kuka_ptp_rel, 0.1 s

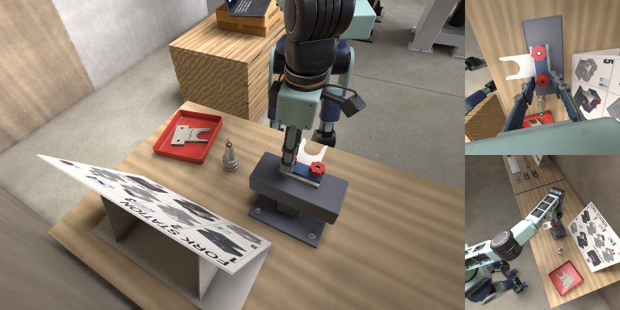R joints 39 71 68 62 118 -81 122, 660 -117 180, 0 0 -100, 97 -26 0, 40. Torso joints 437. Camera 1001 -170 579, -63 -13 -76, -13 99 -7

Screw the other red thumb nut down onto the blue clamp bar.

PTP_REL {A1 0.02, A2 0.70, A3 0.99, A4 -0.58, A5 -0.66, A6 -0.73, A7 -11.70}
